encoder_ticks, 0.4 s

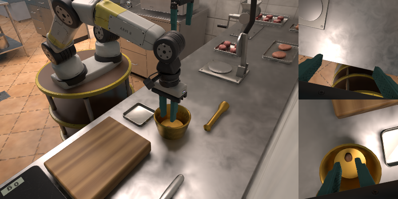R joints 2 47 13 65 -19 71 -77, 731 -131 92, 0 0 -100, -100 0 0, 31. L joints 1 12 0 87 -9 81 1, 551 217 289, 0 0 -100, 0 -100 0, 110. Camera 1033 -568 578, -53 59 -61, 77 64 -4
2073,2578,2192,2789,1827,2853,1177,31,2055,2179,2050,3039,1942,2973,2058,110

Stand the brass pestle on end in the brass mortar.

2113,2489,2200,2822,1842,2904,1135,31,2055,2179,2050,3039,1942,2973,2058,110
